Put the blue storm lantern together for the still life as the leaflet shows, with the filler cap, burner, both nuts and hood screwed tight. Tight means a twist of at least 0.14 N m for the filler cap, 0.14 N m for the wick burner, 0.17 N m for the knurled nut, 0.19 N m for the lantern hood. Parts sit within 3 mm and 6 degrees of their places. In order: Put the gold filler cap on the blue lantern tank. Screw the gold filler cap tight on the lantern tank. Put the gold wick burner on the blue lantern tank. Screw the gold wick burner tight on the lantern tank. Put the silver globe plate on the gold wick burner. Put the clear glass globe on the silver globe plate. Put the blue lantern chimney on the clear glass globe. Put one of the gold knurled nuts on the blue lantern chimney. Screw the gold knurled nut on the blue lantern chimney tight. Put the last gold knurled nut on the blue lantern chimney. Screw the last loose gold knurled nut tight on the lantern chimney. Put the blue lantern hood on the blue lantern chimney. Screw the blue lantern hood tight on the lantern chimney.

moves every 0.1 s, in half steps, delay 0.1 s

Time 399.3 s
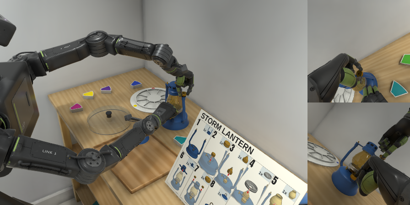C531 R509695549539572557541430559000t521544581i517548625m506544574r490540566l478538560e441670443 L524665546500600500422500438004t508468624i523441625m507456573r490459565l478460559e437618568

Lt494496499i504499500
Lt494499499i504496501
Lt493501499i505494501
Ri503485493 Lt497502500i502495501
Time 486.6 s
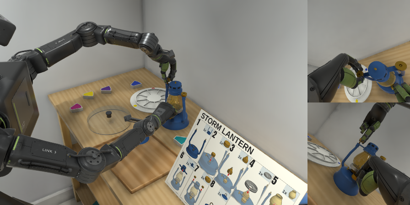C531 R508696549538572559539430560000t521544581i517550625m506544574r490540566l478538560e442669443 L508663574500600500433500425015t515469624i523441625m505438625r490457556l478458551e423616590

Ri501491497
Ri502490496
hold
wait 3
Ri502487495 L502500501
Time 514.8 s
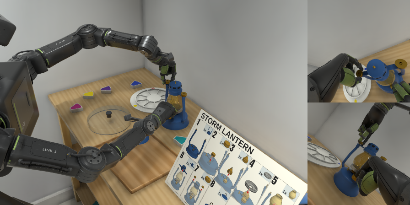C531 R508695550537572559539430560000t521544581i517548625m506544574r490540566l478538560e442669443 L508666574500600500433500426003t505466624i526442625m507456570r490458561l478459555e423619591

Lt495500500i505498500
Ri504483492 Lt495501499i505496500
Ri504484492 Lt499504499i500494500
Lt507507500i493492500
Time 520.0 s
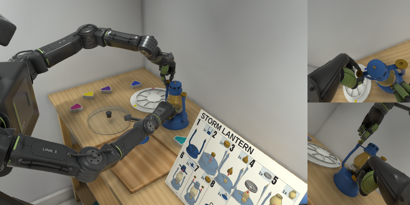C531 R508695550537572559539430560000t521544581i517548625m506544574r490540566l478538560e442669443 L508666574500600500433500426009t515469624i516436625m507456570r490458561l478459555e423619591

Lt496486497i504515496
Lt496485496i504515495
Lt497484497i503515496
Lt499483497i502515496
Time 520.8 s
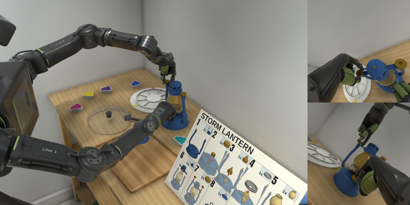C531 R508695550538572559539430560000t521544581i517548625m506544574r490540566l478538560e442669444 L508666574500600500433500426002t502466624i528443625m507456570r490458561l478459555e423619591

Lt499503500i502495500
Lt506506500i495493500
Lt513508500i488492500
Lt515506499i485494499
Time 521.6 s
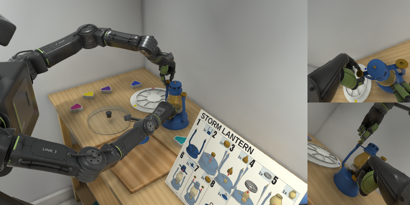C531 R508695550538572559539430560000t521544581i517548625m506544574r490540566l478538560e442669443 L508666574500600500433500426010t516470623i515435625m507456570r490458561l478459555e423619592

Lt497488497i502515496
Lt497488497i503514496
Lt497487496i504515495
Lt497486496i505515495
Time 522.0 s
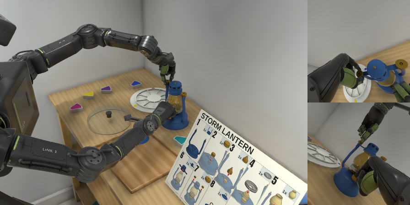C531 R508695550537572559539430560000t521544581i517548625m506544574r490540566l478538560e442669443 L508666574500600500433500426008t514469624i517436626m507456570r490458561l478459555e423619591

Lt496485496i504515495
Lt497484497i503515496
Lt498484497i501515496
Lt500484497i500514496
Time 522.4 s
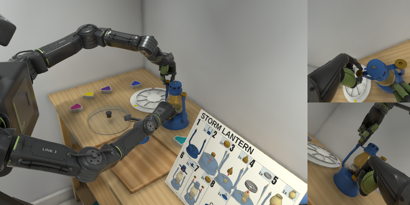C531 R508695550537572559539430560000t521544581i517548625m506544574r490540566l478538560e442669443 L508666574500600500433500426005t508467624i524440625m507456570r490458561l478459555e423619591

Ri503485493 Lt502484497i499513495
Lt495498500i504499500
Lt494501500i505496501
Ri503485494 Lt495503500i503494501
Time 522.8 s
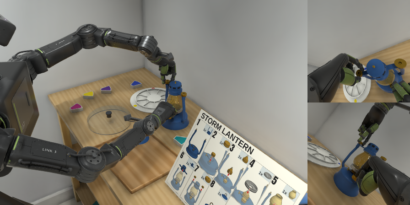C531 R508695550538572559539430560000t521544581i517549625m506544574r490540566l478538560e442669444 L508666574500600500433500426002t501466624i529442625m507456570r490458561l478459555e423619591

L502500501t502506499i498493500
Lt510508500i490492500
Ri503487494 Lt515507500i486493500
Lt513503500i488497500
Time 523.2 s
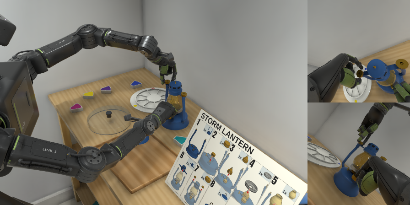C531 R508695550538572559539430560000t521544581i517548624m506544574r490540566l478538560e442669443 L508666574500600500433500426012t506472624i524434625m507456570r490458561l478459555e423619592

Lt508496499i494504499
Ri503487494 Lt503489498i499511498
Lt501485497i502515497
Ri502488495 Lt497487497i502514497
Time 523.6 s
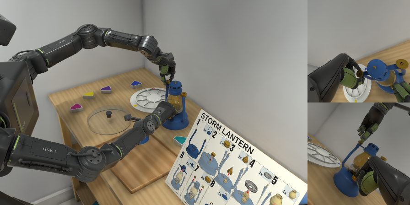C531 R508695550537572559539430560000t521544581i517547624m506544574r490540566l478538560e442668444 L508666574500600500433500426010t516470624i515435625m507456570r490458561l478459555e423619592

hold
Lt497487496i503514495
Lt497487496i504515495
Lt498486496i505515495
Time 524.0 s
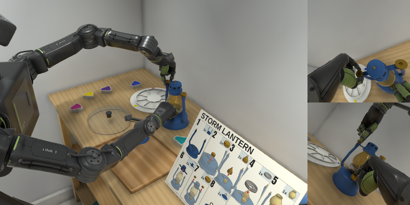C531 R509695549538572559539430560000t521544581i523548625m506544574r490540566l478538560e442668443 L508666574500600500433500426008t512469624i517436625m507456570r490458561l478459555e423619591

Ri497487494 Lt498484497i504515496
Lt500484497i503515496
Ri499486494 Lt501483497i501515496
Lt503484497
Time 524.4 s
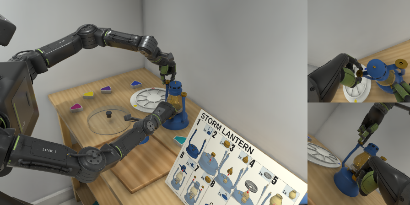C531 R508695550537572559539430560000t521544581i517549625m506544574r490540566l478538560e442669443 L508666574500600500433500426004t505467624i525440625m507456570r490458561l478459555e423619591

Lt497498500i503501500
Ri503486494 Lt496501500i505498500
Lt496501500i505497500
Ri503487495 Lt500504500i501495500
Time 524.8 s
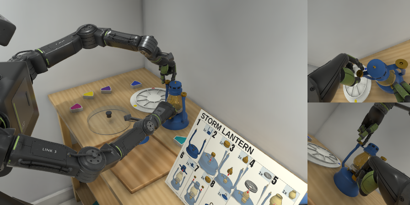C531 R508695550537572559539430560000t521544581i517548624m506544574r490540566l478538560e442669443 L508666574500600500433500426003t500466624i530441625m507456570r490458561l478459555e423619591

Ri503487494 Lt507507500i493493500
Lt514508500i487493500
Ri503487494 Lt515506500i486495500
Ri504485494 Lt510500499i491501499
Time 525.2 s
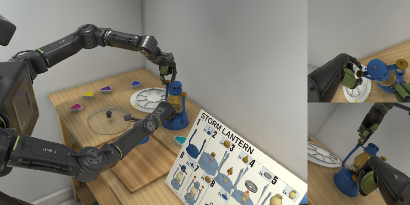C531 R508695550537572559539430560000t521544581i517548625m506544574r490540566l478538560e442668443 L508666574500600500433500426014t510473624i521433625m507456570r490458561l478459555e423619592

Ri503487495 Lt504492498i497508498
Ri503485494 Lt501485497i501514497
Ri503486494 Lt498486497i502515497
hold
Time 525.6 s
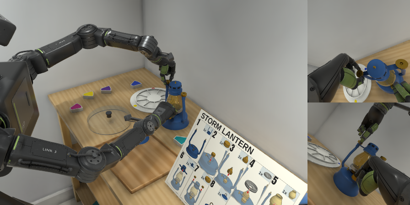C531 R508695550537572559539430560000t521544581i518548625m506544574r490540566l478538560e442669443 L508666574500600500433500426009t516470623i515436625m507456570r490458561l478459555e423619591

Lt497488497i503514496
Lt497487497i504514496
Lt497486497i505514496
Lt497485497i504515496
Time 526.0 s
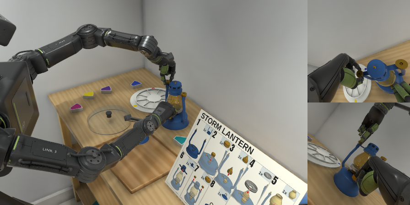C531 R508695550537572559539430560000t521544581i517548625m506544574r490540566l478538560e442669443 L508666574500600500433500426008t512470624i518437625m507456570r490458561l478459555e423619591

Lt498484497i503515496
Lt500483497i502515496
Ri504485494 Li500515495
Lt496496500i503502500
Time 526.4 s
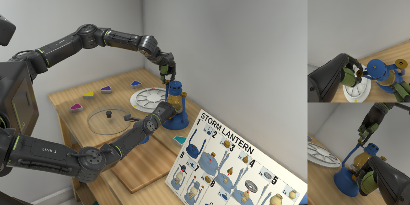C531 R508695550537572559539430560000t521544581i517549625m506544574r490540566l478538560e442669443 L508666574500600500433500426003t504467624i526442625m507456570r490458561l478459555e423619591

Lt496499500i504498500
Lt495501500i505497500
Ri503486494 Lt498502500i502496500
Lt504505500i496493500
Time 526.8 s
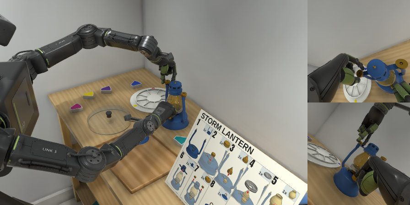C531 R508695550537572559539430560000t521544581i517548624m506544574r490540566l478538560e442668443 L508666574500600500433500426004t498467624i531440625m507456570r490458561l478459555e423619591

Lt512508500i489492500
Ri503486494 Lt516507499i486493500
Lt512503499i489498500
Lt507495499i495506499
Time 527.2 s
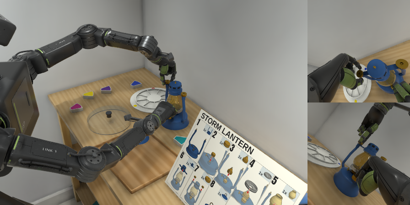C531 R508695550537572559539430560000t521544581i517547624m506544574r490540566l478538560e442668443 L508666574500600500433500426015t513474624i518432625m507456570r490458561l478459555e423619592

Ri503487494 Lt502488498i500513498
Lt501485497i502515497
Lt498487497i502514497
Ri504485494 Lt497487497i502514496
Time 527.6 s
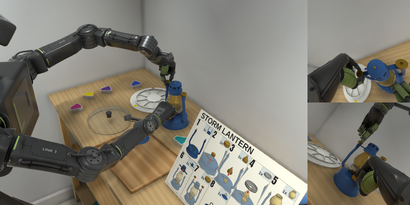C531 R508695550537572559539430560000t521544581i517548625m506544574r490540566l478538560e442669443 L508666574500600500433500426009t516470624i516436625m507456570r490458561l478459555e423619591

Lt496487496i503514495
Lt496486496i504514495
Lt497485496i505515495
Ri503486494 Lt497484497i504515496
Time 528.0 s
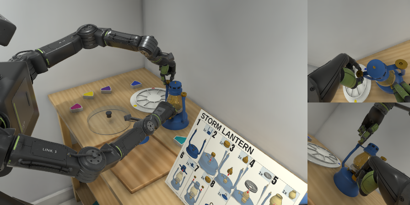C531 R508695550537572559539430560000t521544581i517548624m506544574r490540566l478538560e442669443 L508666574500600500433500426007t511469624i520438625m507456570r490458561l478459555e423619591

Lt499483497i503515496
L500500500t500483497i500514496
Li498514496
Lt496498500i503500500
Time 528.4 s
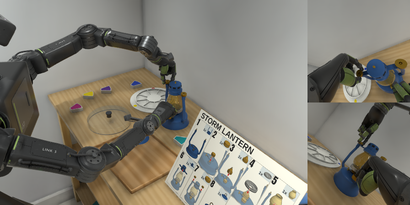C531 R508695550537572559539430560000t521544581i517548625m506544574r490540566l478538560e442668443 L508666574500600500433500426002t504466624i526442625m507456570r490458561l478459555e423619591

Lt495501500i506497500
Lt496502500i505496500
Lt501504499i499494500
Lt508507500i491492500
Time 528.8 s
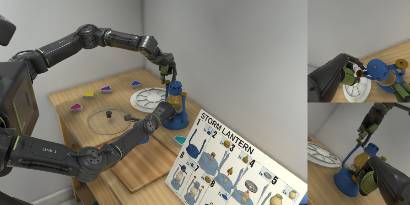C531 R508695550537572559539430560000t521544581i517548625m506544574r490540566l478538560e442669443 L508666574500600500433500426004t499467624i531440625m507456570r490458561l478459555e423619591

Lt514508500i486492500
Lt514506500i487495500
Lt509498499i493503499
Lt504490498i498510498
